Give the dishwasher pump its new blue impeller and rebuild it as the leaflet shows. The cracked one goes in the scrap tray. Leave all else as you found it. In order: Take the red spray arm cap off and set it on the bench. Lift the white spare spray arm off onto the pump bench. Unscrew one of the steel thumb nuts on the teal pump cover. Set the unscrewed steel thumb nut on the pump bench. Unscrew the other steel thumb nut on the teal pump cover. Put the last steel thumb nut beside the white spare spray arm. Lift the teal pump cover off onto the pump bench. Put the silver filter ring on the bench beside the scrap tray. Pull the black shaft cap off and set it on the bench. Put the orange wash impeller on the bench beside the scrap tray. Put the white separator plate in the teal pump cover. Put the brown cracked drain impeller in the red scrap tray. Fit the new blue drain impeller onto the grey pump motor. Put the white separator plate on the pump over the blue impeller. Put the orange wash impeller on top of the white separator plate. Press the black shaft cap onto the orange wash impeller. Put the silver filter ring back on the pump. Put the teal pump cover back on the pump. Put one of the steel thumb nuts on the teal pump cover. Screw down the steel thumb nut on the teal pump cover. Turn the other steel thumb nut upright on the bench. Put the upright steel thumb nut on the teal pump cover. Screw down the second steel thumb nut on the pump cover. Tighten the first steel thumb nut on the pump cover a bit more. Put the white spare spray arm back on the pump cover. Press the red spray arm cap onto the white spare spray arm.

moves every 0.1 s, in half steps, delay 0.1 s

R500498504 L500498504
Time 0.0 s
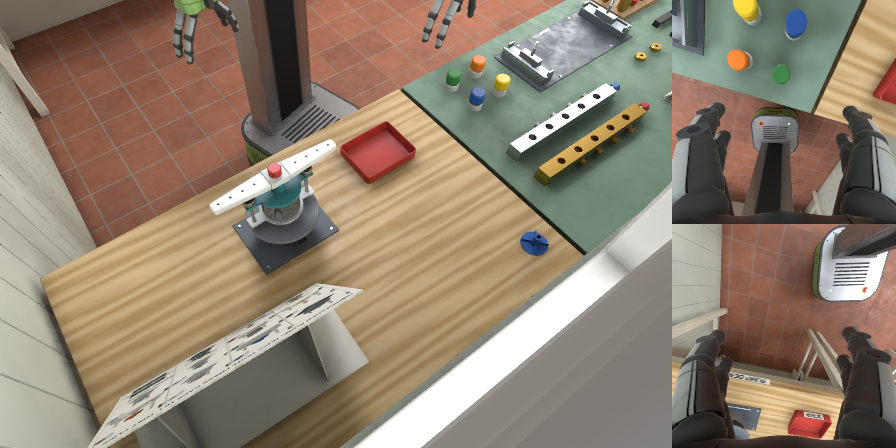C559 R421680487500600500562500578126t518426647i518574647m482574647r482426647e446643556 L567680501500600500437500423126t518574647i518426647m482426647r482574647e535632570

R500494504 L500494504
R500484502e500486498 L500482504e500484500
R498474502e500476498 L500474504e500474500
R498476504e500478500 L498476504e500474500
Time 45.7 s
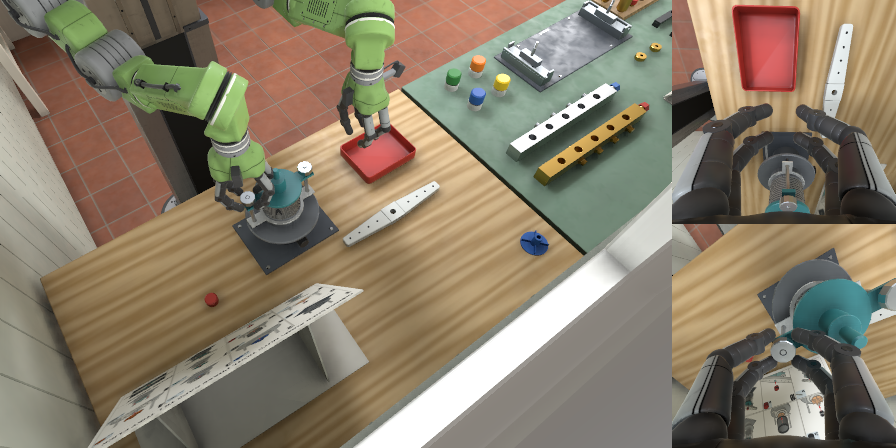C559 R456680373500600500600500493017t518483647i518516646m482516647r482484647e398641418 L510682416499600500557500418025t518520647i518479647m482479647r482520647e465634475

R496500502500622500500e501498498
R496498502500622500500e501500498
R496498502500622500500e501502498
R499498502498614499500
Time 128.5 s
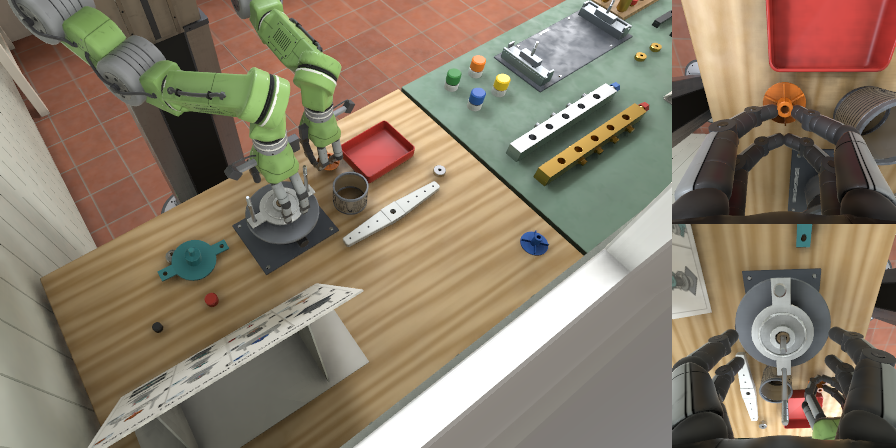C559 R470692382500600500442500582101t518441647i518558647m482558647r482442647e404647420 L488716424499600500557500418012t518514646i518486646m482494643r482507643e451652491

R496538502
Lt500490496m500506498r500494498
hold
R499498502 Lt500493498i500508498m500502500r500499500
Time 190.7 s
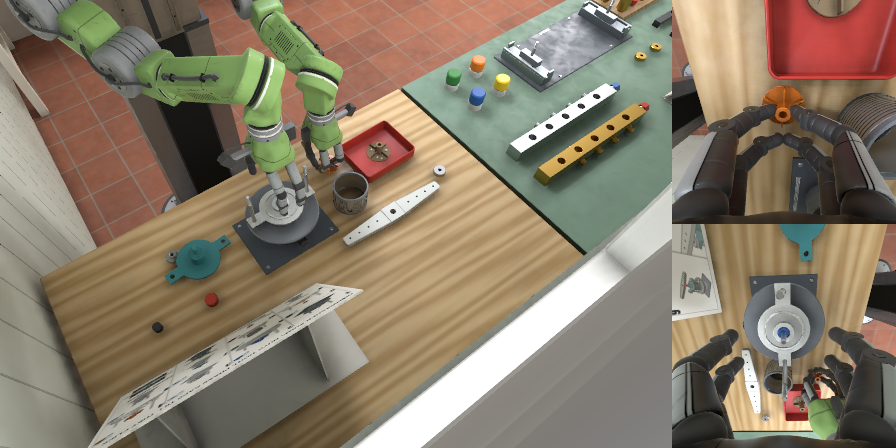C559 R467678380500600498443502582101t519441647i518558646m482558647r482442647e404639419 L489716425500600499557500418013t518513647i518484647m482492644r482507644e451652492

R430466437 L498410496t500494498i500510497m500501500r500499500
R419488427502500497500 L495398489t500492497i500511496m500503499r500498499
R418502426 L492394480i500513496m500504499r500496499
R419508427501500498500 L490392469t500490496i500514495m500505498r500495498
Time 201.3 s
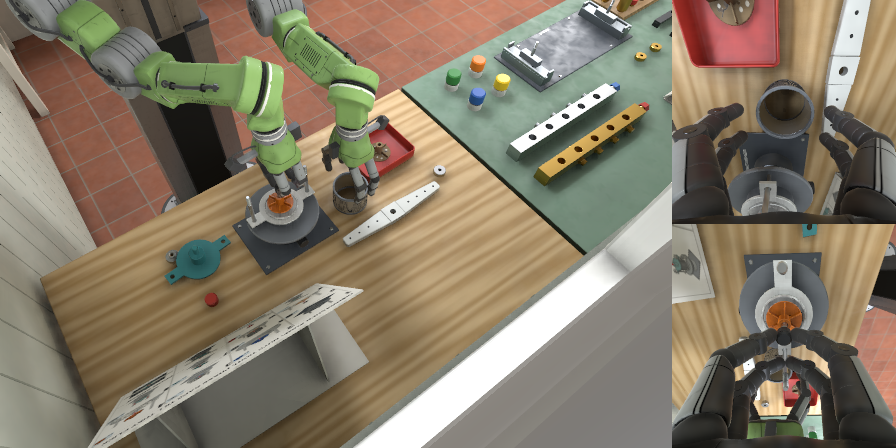C559 R473684384507600505442500582013t519486647i518515647m482509645r482493644e404641420 L504705402499600500557500418090t518553647i518447646m482447647r482553647e466646468

R497504501 L499528502
R498504503 L499524502
R498504503 L499520502
R498506503 L499512502
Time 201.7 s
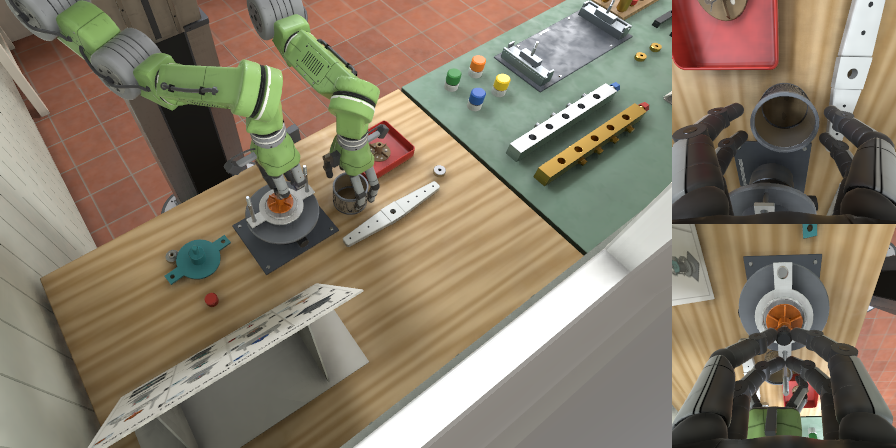C559 R472685384507600505442500582013t519486647i518515647m482509645r482493644e403642420 L504711402499600500557500418090t518553647i518447646m482447647r482553647e466648468

R499506502
R499506502
hold
R497502501
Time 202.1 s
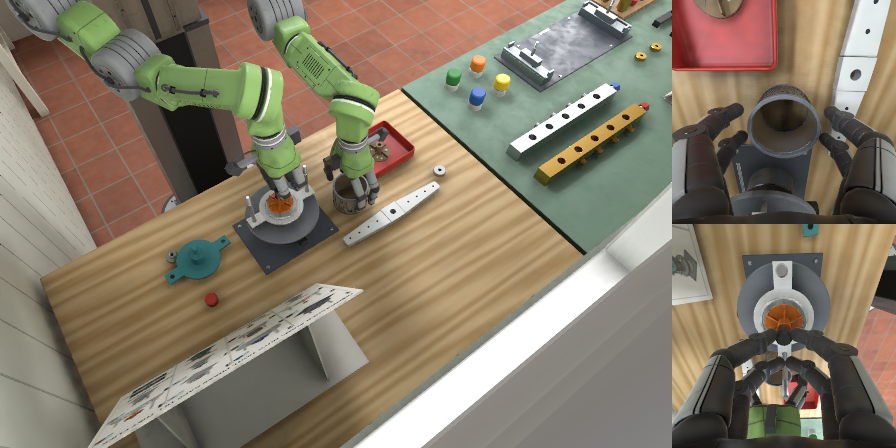C559 R472686384507600505442500582013t519486647i518515647m482509645r482493644e403643420 L505712402499600500557500418090t518553647i518447646m482447647r482553647e466648468

hold
hold
hold
Rt500503499i500496499
R498500503t500499500i500499500
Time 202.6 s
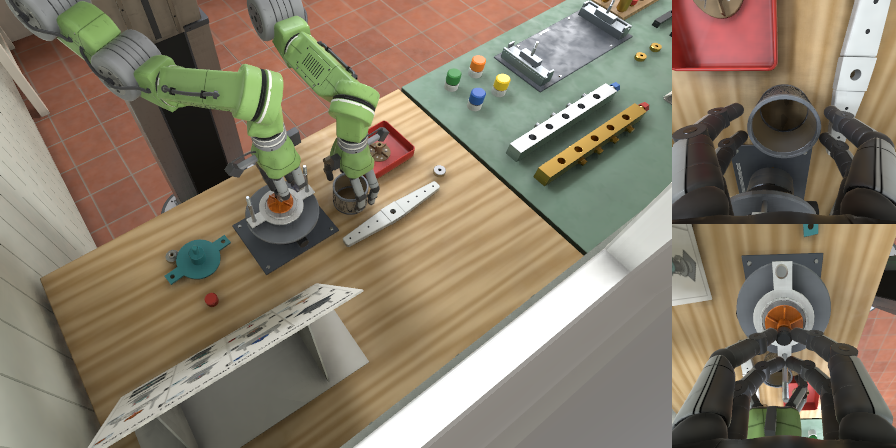C559 R472687384507600505442500582013t519486647i518515647m482509645r482493644e403643420 L504712402499600500557500418090t518553647i518447646m482447647r482553647e466648468

Ri500501500m500501500r500499500
R497498501t500498500i500502500m500502500r500498500
R497496501t500498500i500502500m500503500r500497500
Rt500497499i500503499m500504500r500496500
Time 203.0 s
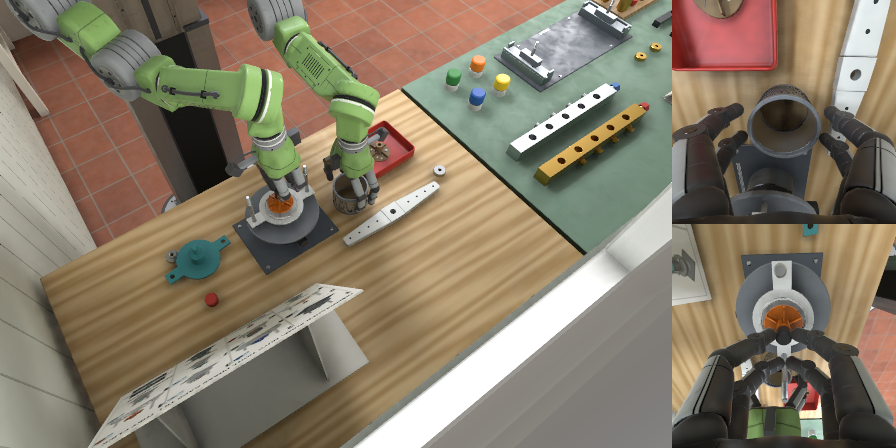C559 R472687384507600505442500582017t519484647i518517647m482510645r482492644e403643420 L505712402499600500557500418090t518553647i518447646m482447647r482553647e466648468

R499494502t500493499i500507499m500510501r500488501
R499490502m500511502r500488502
R500478500r500489502
R502468497m500505501
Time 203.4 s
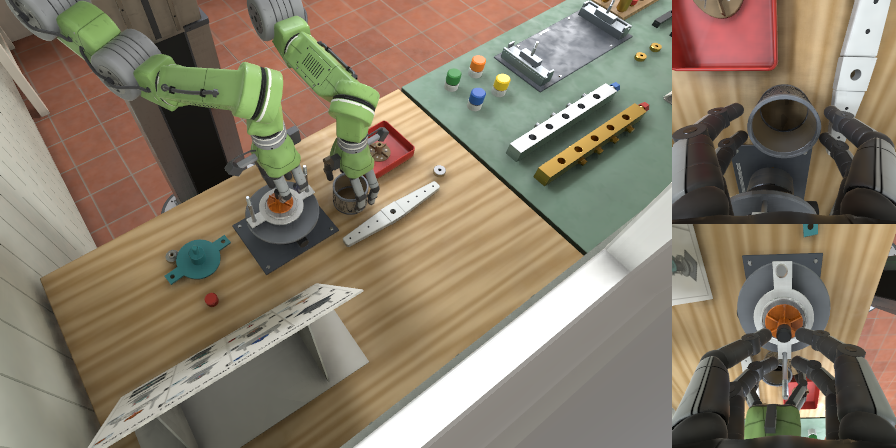C559 R472685384507600505442500582029t519477646i518523646m482520646r482481646e404642420 L505712402499600500557500418090t518553647i518447646m482447647r482553647e466648468

R510474485
R519490476m500502500
R516500480r500499500
R508504488
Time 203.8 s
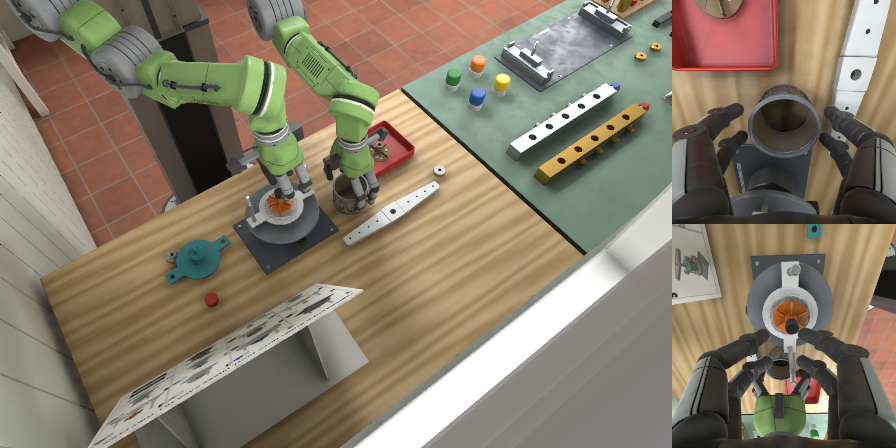C559 R475681381506600505442500582031t519477646i518524646m482523647r482477646e408638417 L504712402499600500557500418090t518553647i518447646m482447647r482553647e466648468

R501510498
R499512502
R495514504
R495514504
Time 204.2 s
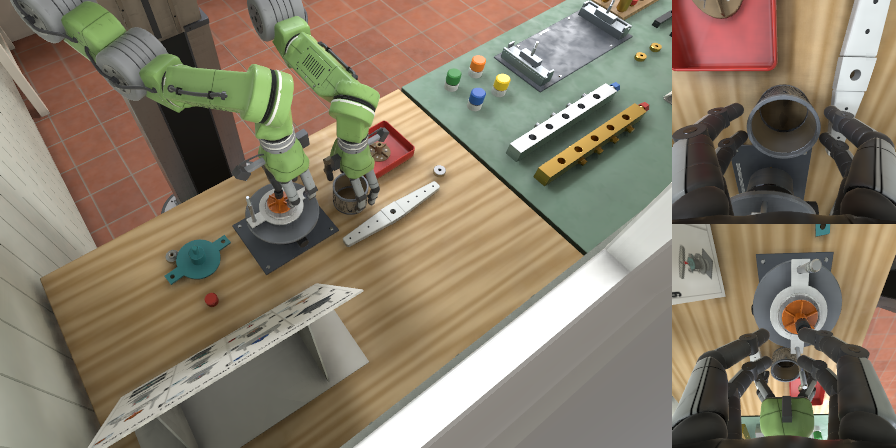C559 R476684380507600505442500582031t519477646i518523646m482524647r482477646e408639417 L505712402499600500557500418090t518553647i518447646m482447647r482553647e466648468

R495518504
R498518503i500502502
R496520502i500503503
R496520502500500500500
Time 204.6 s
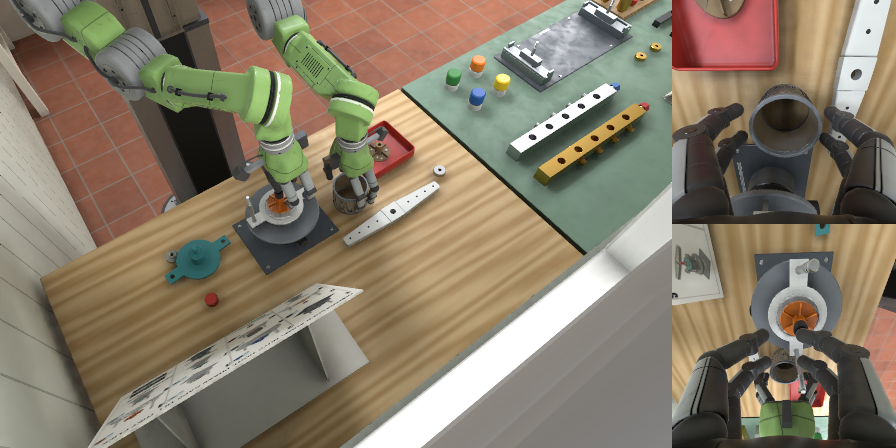C559 R476685380507600504442500582028t519477646i518521644m482524647r482477646e408640417 L504712402499600499557500418090t518553647i518447646m482447647r482553647e466648468

R497518501i500505504
R498516499i500506504
R498500499i500507505
R497486501
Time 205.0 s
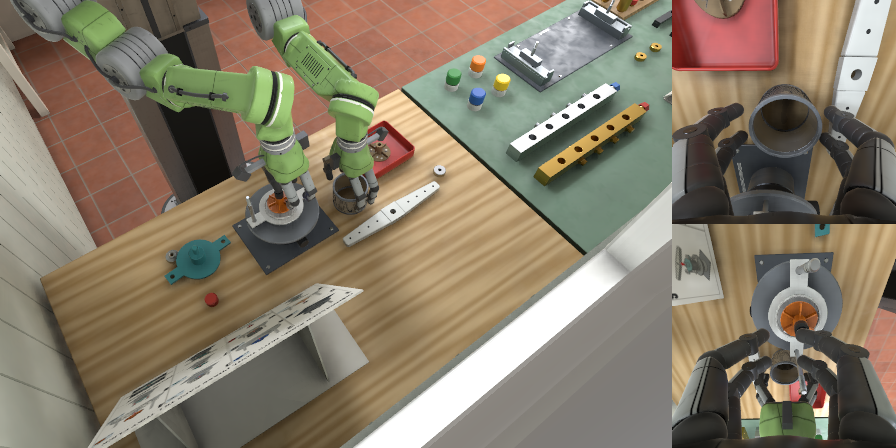C559 R476685380506600504442500582028t519477646i518521645m482524647r482477646e408639416 L504712402499600499557500418090t518553647i518447646m482447647r482553647e466648467

R497486501i500507504
hold
Ri500498498
Ri500496497
